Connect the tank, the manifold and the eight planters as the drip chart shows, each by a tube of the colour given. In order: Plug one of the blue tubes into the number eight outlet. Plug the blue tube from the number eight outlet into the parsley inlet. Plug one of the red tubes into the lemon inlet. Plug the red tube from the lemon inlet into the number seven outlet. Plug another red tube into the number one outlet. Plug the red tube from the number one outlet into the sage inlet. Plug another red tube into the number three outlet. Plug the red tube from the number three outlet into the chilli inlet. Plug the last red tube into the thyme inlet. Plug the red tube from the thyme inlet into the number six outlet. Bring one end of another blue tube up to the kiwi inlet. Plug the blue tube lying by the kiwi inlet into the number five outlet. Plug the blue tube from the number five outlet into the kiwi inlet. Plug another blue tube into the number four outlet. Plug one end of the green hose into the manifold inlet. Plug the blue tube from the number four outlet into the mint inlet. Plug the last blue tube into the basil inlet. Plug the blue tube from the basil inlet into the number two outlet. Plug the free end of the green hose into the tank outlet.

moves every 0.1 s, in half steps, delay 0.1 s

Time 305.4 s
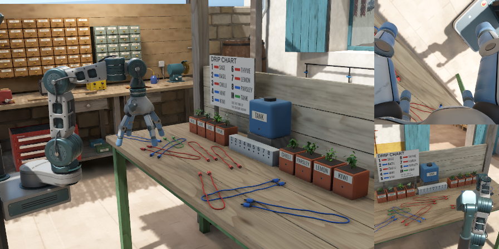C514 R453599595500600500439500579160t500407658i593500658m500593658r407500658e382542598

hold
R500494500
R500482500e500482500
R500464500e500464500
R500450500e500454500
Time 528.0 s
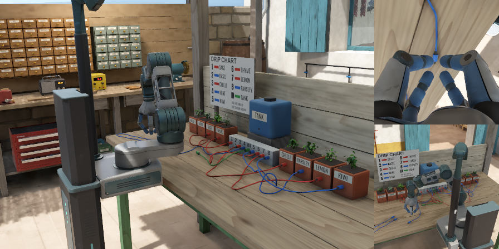C514 R447627730500600500401500483023t500479658i521500657m500521657r479500657e468536666

R475492510
R490498503
hold
R500500500
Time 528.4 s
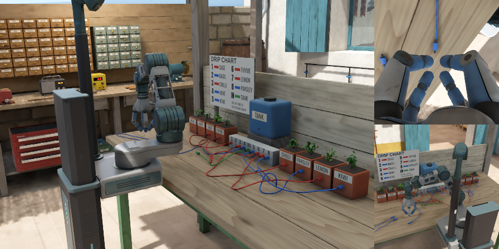C514 R441625733500600500403500478023t500479658i521500657m500521657r479500657e465537669

hold
hold
hold
hold
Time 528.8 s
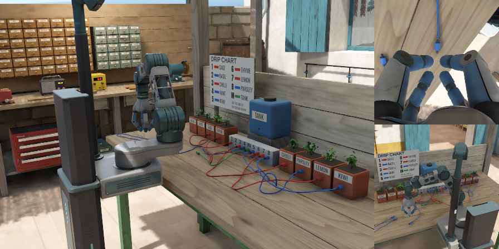C514 R441625733500600500403500478023t500479658i521500657m500521657r479500657e465537669

hold
hold
hold
hold
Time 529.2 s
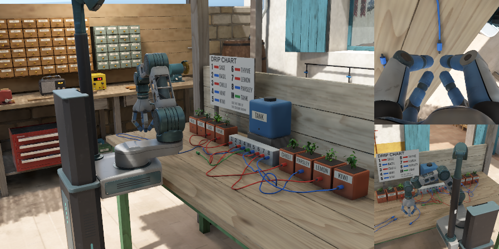C514 R441625733500600500403500478023t500479658i521500657m500521657r479500657e465537669

hold
hold
hold
hold
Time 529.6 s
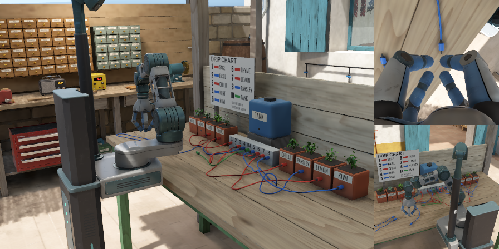C514 R441625733500600500403500478023t500479658i521500657m500521657r479500657e465537669

hold
hold
R509524487500496500500
R520550476500494500500
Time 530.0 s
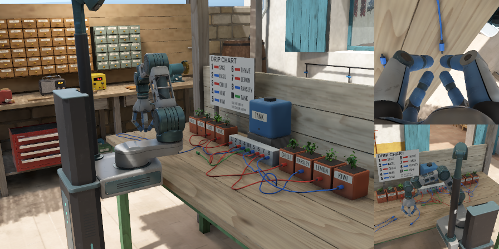C514 R441625733500600500403500478023t500479658i521500657m500521657r479500657e465537669

R525570469500494502500e509516489
R523580472500492502500
R518580476
R513570485
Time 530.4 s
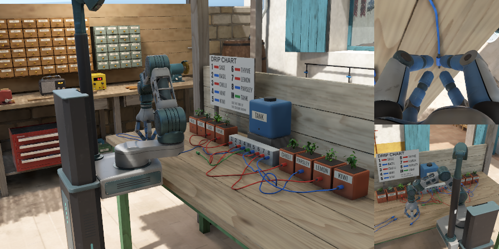C514 R445639727500600500404500473023t500479658i521500657m500521657r479500657e466540667

R509554491
R504540496
R500532498502498500500
R498528500
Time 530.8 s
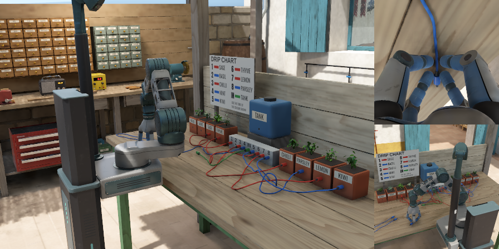C514 R447651725499600500404499472023t500479658i521500657m500521657r479500657e466543670

R500516500
Rt500504500i496500500m500496500r504500500
hold
hold
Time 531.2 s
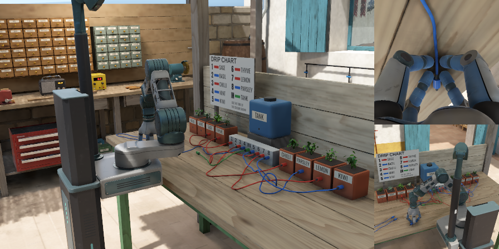C514 R447653725500600500404500471022t500480657i521500657m500521657r479500657e465544671

Rt500504500i496500500m500496500r504500500
Rt500504501r504500501
Ri496500501m500496501
Rt500504501i496500501m500499501r504500501
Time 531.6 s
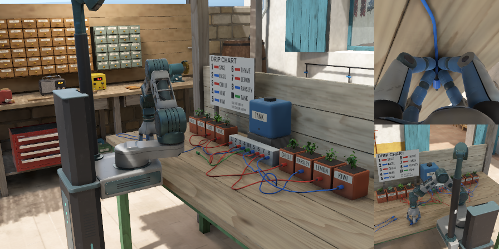C514 R447653725500600501404500471012t500485657i516500657m500516657r484500657e465544671

Rt500505500i496500500m500501500r499500500
Rt500506500i494500500
Rt500507499i494500499
R498518496498500500500t500501499i494500499
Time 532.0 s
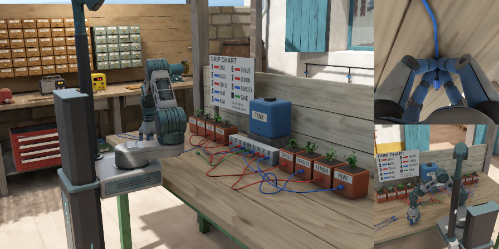C514 R447653725500600501404500471009t500488658i514500658m500517658r485500658e465543671

Ri492500499
R498512496t500505498i496500498m500499499r502500499
R498502498t500507498i493500497m500495498r505500498
R498490498t500507497
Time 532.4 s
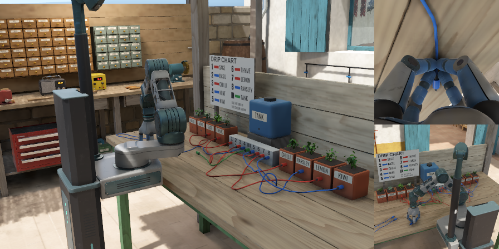C514 R448653725501600500404501471009t500488658i512500659m500516657r484500658e465543671

R498476498
R500464500t500507497
R502458500
R502466502
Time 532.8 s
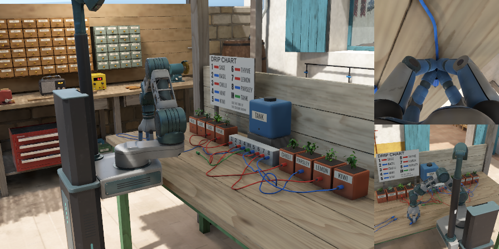C514 R447649725500600500404500471005t500489659i512500659m500513656r487500656e466542669

R502484500
Rr503500499
R500500500
hold
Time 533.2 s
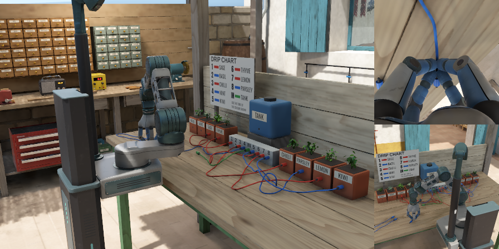C514 R447644725500600500404500471005t500489659i512500659m500513656r487500656e467540667

R508492503500504500500t500508496i491500496m500498499r504500498
R525480512500510500500m500497499
R541472524504524500500
R550472537508542499500i491500495
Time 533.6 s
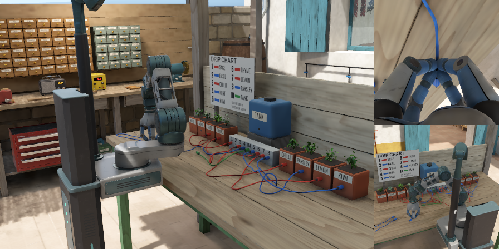C514 R451641727500600501403500477004t500489659i512500659m500512656r488500656e468539667

R555476545510558499500
R555480551510566501500
R551488553510570501500
R547494554512574503500
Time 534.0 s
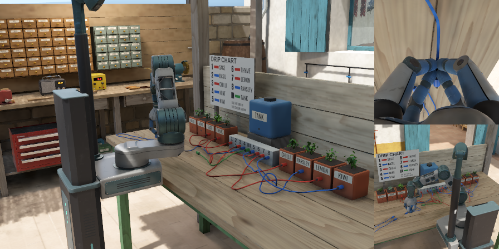C514 R461637735501600506401500513004t500489659i512500659m500512656r488500656e472539668

R545498554513574505500
R543500554513574507500e514520519
R541502554513576507500
R539504552513576509500
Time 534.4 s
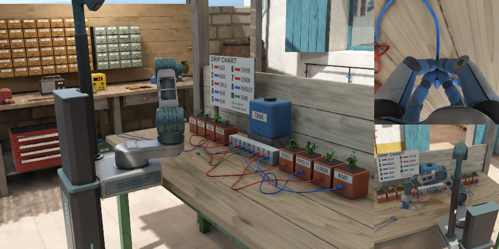C514 R472636749504599514427493568004t500489659i512500659m500512656r488500656e475542673

R538506557513574511500
R538508559513574511500
R540510560511572511500
R540514560509570513500
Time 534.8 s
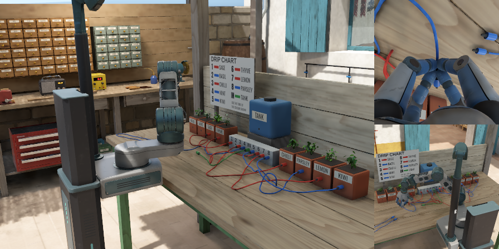C514 R480637761506598520475482595003t500489659i512500659m500512656r488500656e477547680

R544520564509566513500
R549524566509560511500
R550526565507544509500
R552528561505522506500
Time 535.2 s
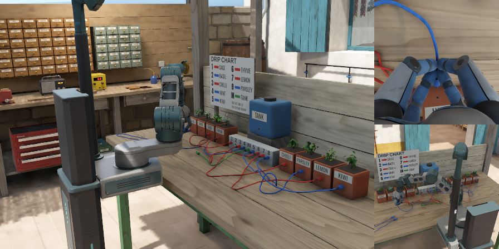C514 R490642775507597522523477595003t500489659i513500659m500512656r488500656e480554691

R549522548
R541514532
R526504520e511524513
R511502507
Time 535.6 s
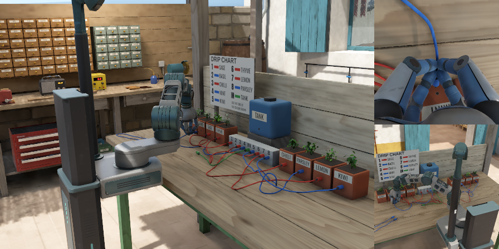C514 R499646784506597523529477593003t500489659i513500659m500512656r488500656e484563700

hold
hold
hold
R509494505498494500500
